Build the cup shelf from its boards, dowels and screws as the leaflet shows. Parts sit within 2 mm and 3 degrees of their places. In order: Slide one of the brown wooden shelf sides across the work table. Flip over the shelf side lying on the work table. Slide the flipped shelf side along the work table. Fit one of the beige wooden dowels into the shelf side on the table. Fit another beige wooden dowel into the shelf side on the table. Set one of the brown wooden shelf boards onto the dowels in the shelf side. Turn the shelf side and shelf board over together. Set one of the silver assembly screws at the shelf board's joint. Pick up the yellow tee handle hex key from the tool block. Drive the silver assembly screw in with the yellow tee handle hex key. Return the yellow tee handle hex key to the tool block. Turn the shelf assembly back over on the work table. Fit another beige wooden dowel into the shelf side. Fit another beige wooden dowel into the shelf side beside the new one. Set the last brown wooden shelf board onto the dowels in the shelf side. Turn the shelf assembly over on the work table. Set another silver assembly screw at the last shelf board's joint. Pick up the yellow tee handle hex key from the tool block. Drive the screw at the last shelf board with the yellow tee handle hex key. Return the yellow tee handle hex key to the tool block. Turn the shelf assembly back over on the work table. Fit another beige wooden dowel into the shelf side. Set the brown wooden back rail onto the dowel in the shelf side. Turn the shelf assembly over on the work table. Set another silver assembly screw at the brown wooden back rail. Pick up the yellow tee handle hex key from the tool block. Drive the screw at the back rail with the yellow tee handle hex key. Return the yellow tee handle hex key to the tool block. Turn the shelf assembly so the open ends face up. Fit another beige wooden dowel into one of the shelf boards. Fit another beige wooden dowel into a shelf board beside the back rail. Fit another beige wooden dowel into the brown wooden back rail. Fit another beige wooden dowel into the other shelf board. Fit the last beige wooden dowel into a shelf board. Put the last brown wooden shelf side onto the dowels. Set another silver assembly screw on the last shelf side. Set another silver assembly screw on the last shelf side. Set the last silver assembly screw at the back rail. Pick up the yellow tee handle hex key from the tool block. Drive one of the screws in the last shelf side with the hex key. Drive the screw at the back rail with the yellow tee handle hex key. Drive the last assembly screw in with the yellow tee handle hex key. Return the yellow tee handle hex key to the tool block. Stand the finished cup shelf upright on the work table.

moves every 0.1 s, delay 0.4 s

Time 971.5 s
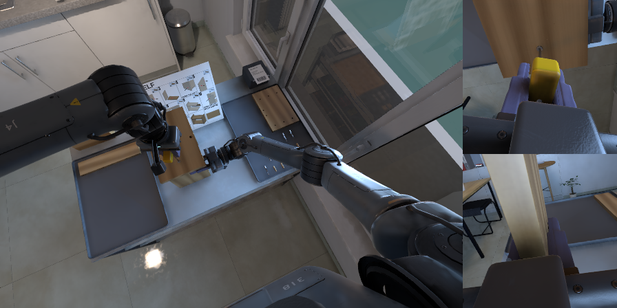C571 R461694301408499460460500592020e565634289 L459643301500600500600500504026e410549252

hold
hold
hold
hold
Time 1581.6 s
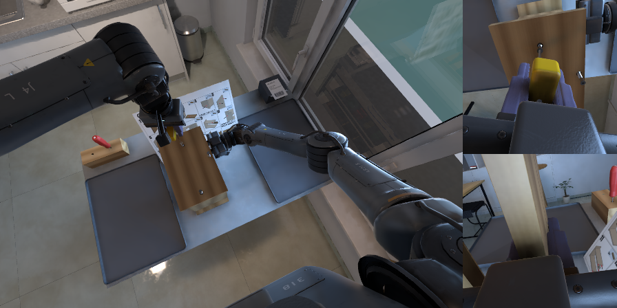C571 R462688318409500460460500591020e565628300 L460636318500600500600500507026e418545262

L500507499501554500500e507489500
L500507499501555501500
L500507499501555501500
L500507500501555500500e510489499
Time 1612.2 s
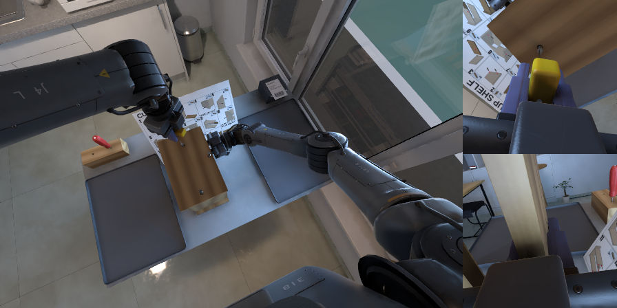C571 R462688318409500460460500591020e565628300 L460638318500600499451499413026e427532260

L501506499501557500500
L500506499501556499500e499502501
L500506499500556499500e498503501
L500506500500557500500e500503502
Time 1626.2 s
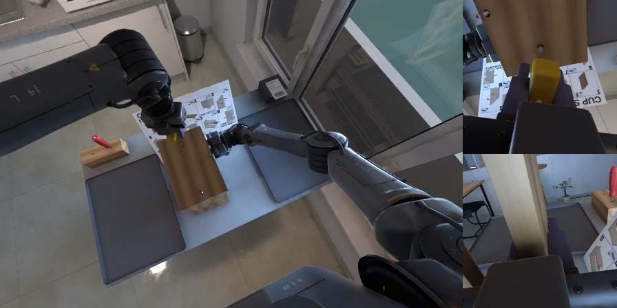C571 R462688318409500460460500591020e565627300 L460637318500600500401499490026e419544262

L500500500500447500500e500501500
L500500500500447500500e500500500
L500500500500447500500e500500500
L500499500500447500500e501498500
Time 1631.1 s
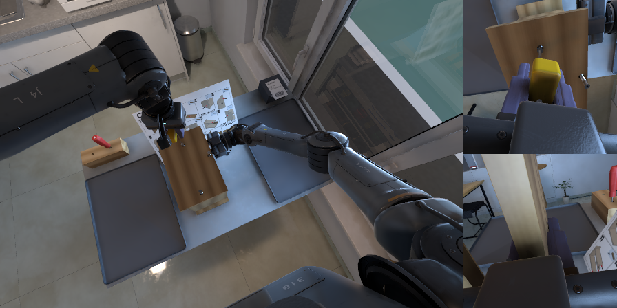C571 R462688318408500460460500592020e565627300 L460639318500600500600500498026e418546262

L501507500501521500500
L501507500501520500500
L501507500501520500500
L501507500501520500500
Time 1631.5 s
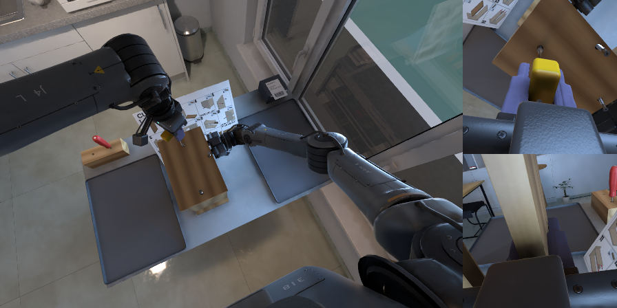C571 R462688318408500460460500592020e565628299 L460639318501600499579499439026e420542262

L501507500501520500500
L501507500501520500500
L501507500501520500500e504496500
L501507500501520500500
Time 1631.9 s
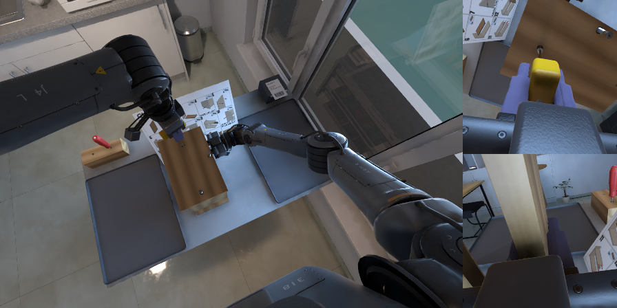C571 R462688318408500460460500592020e565628300 L460639318501600499561499420026e421541262

L501507500501520500500
L501507500501522500500
L501507500502534500500
L501507500502544499500e507491499
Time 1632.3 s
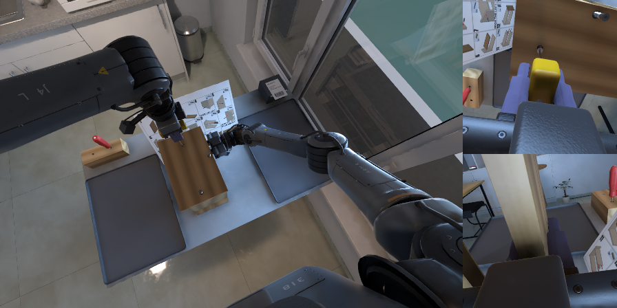C571 R462688318408500460460500592020e565628300 L460639318500600499539499408026e423539262

L501507500501538499500
L501507500501527500500
L501507499502521500500e499502501
L501507499502520500500e496506501
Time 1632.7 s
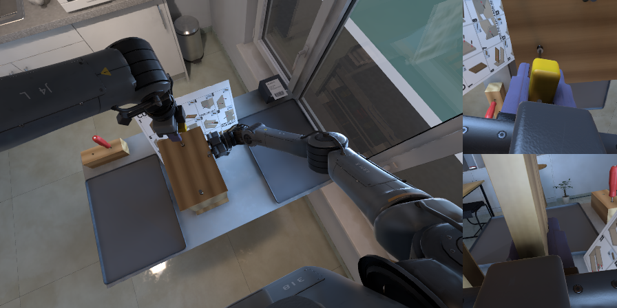C571 R462688318408500460460500592020e565628300 L460639318500600499505499400026e425536261

L501507500501520500500
L501507500501522500500
L501507499501534500500e499502501
L501507500501547499500
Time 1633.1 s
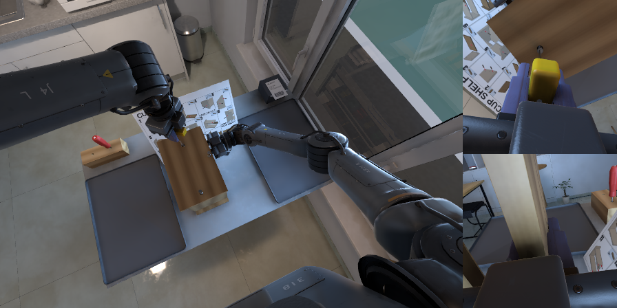C571 R462688318408500460460500592020e565628300 L460639318500600499465499407026e426533261

L501507500501553499500e499503501
L501507499501554500500e498505502
L501507499501553500500
L501507499501553499500e499503501
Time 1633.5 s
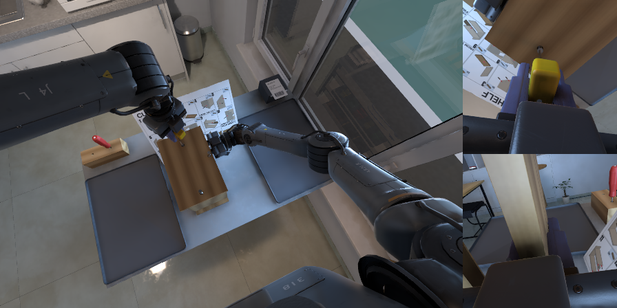C571 R462688318408500460460500592020e565628300 L460639318500600499435499424026e426533261

L501507499501553499500e498505501
L501507499501554499500e499504501
L502507499501554500500e499504502
L502507499501553500500
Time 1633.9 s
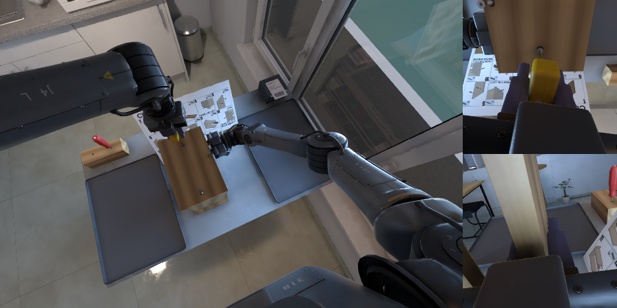C571 R462688318408500460460500592020e565628300 L460639318500600499401499490026e427532261

L501507500500553499500e500503502
L501507500500554499500e499505502
L501507499500554499500e499504501
L501507499501554499500e497506501
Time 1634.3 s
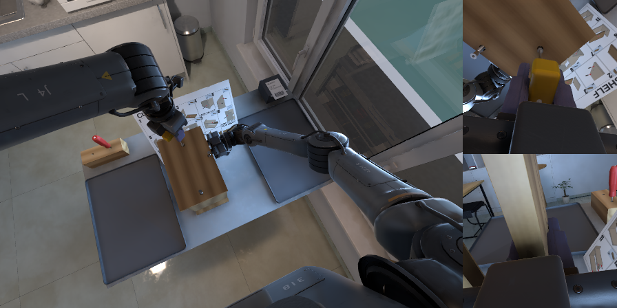C571 R462688318408500460460500592020e565628300 L460639318499600500421499561026e426533261

L501507499500553499500
L501507499500550500500
L502507499500533500500
L501507499
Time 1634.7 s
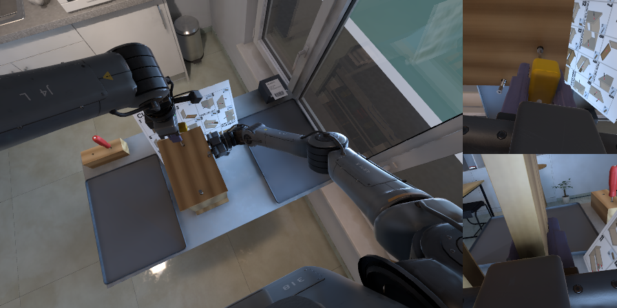C571 R462688318408500460460500592020e565628300 L460640318499600500485500599026e427533261

hold
hold
hold
L501504499501502500500
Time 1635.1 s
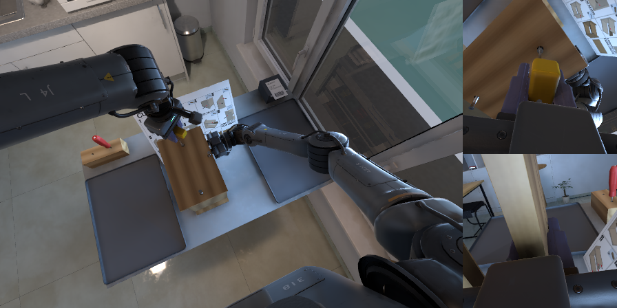C571 R462688318408500460460500592020e566628300 L460639318500600500546500589026e429530260

L502500499501500500500
L501497499500500499500
L501494499499497499500
L501494500499478499500
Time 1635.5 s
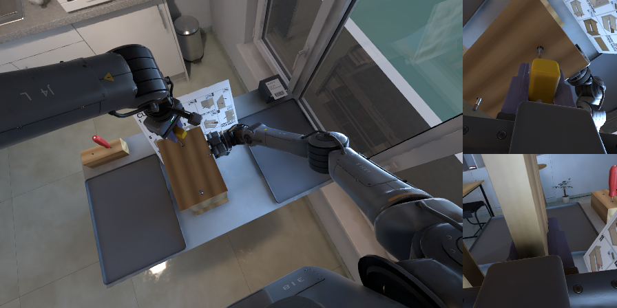C571 R462688318408500460460500592020e566628300 L460639318500600500547500588026e429530260

L500498500500457500500
L500500500500448500500
L501500500500447500500
L501500501500448500500
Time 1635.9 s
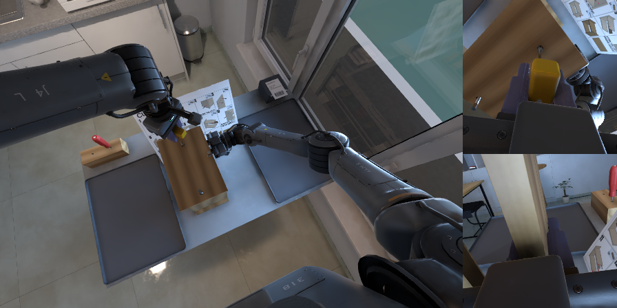C571 R462687318408500460460500592020e566628300 L460638318500600501545500589026e428529260

L500500501500448500500
L500500500500447500500
L501500500500447500500
L501500501500448500500
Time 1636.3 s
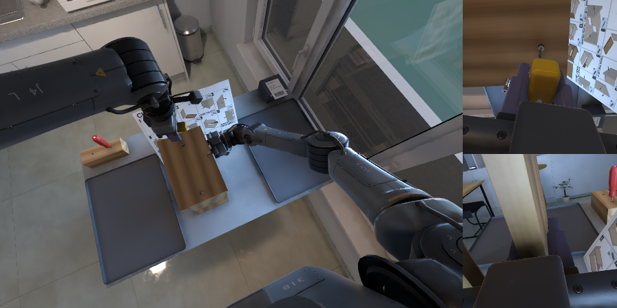C571 R462688318408500460460500592020e566628300 L460637318500600500474500596026e423535260

L500500501500448500500
L500500500500447500500e500503501
L500501500500447500500e501499501
L500500501500448500500e502498501
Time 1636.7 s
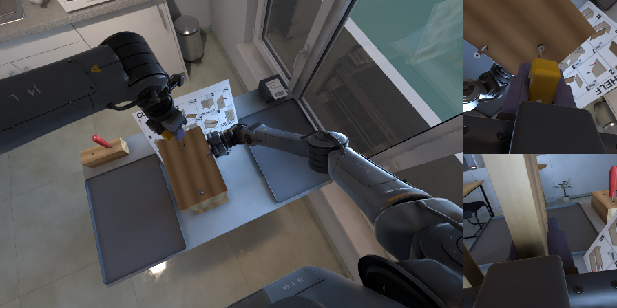C571 R462688318408500460460500592020e566628300 L461637318500600500412500547026e420542261

L499500501500447500500
L500500501500447500500e501500500
L499500500499447500500e502497500
L500499500499448500500e501497500
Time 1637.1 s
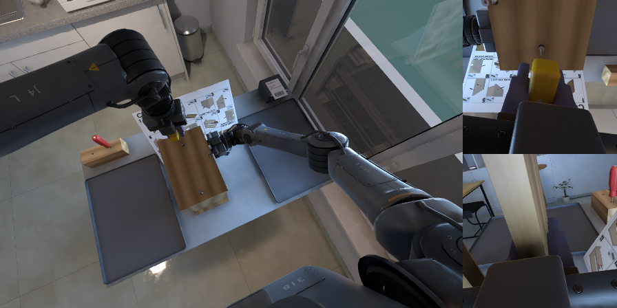C571 R462688318408500460460500592020e565627300 L461637318500600500405500468026e418544262

L500500499500448500500e499500500
L499500499500447500500e499500499
L499500500500447500500e499501499
L499499500500447500500e500500500
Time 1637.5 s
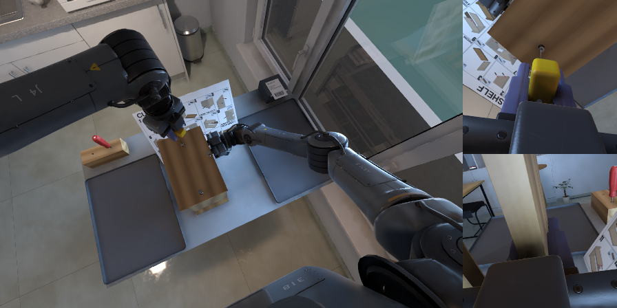C571 R462688318408500460460500592020e565628300 L460638319500600500458500409026e419544262

L499500500500447500500e499501500
L500500500500447500500e500500500
L501500499500447500500e501497500
L501499499500447500500e500498500
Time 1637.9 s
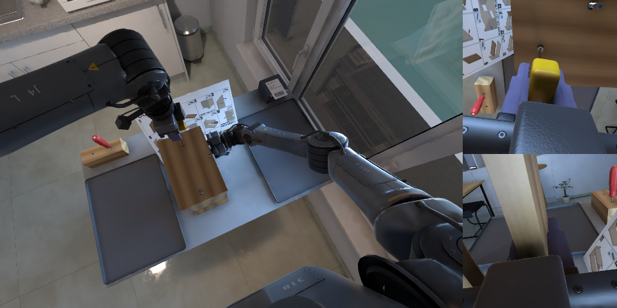C571 R462688318408500460460500592020e565628300 L460638318500600500537500407026e418544262

L500500499500451500500
L500500500500470499500
L500500500500490499500
hold
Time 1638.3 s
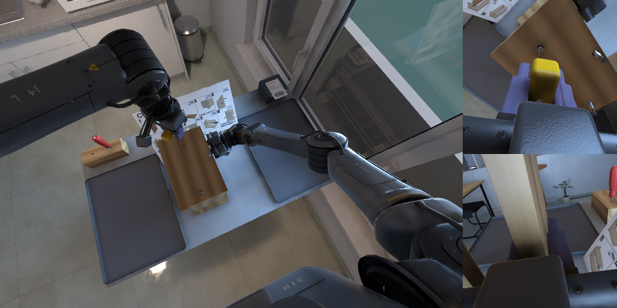C571 R462688318408499460460500592020e565628300 L460638318500600500593500464026e418544262

hold
hold
hold
hold
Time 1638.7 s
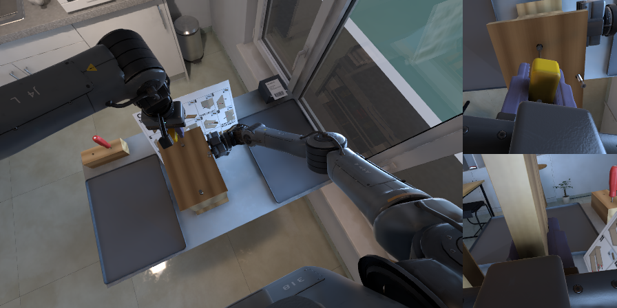C571 R462688318408500460460500592020e565628299 L460638318501600500599499510026e417547262

L500500500500501500500
L500501501
L500502501
L500503500
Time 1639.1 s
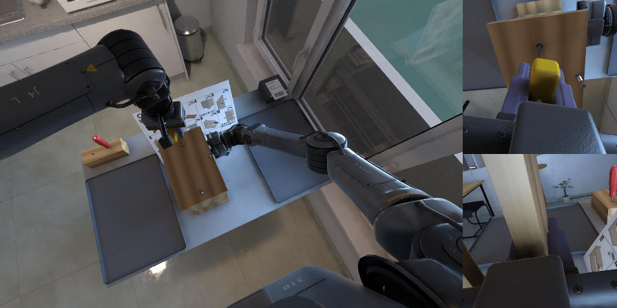C571 R462688318408500460460500592020e565628300 L460638318501600500599499510026e417547262

L499503499
L500503500
L500503500
hold
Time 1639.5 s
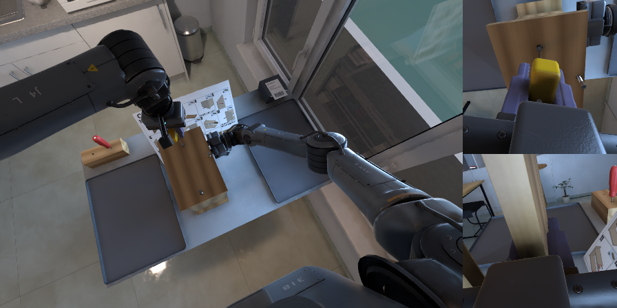C571 R462688318408500460460500592020e565628299 L460639318501600500600499510026e417547262

hold
hold
hold
L500503499
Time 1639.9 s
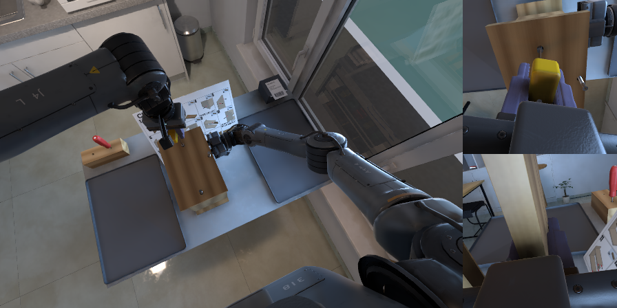C571 R462688318408500460460500592020e565628300 L460640318501600500600499510026e417548262

L500506499500504500500
L500507500500521500500e504496501
L500507500500540500500
L500507499500550501500
L500507499501550501500e507490500
L500507499501539500500
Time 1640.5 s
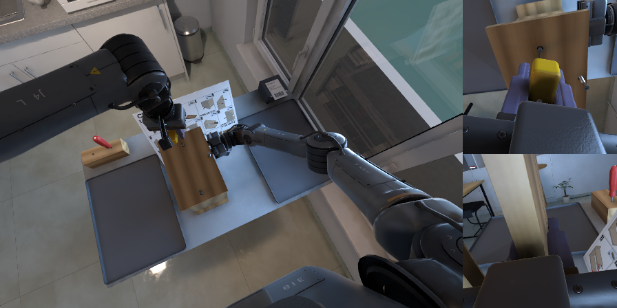C571 R460684313408500460460500592020e563623294 L458636313501600500600499503026e416543257

L500507499501527500500
L500507499501521501500
L500507499501520501500
L500507500501520501500
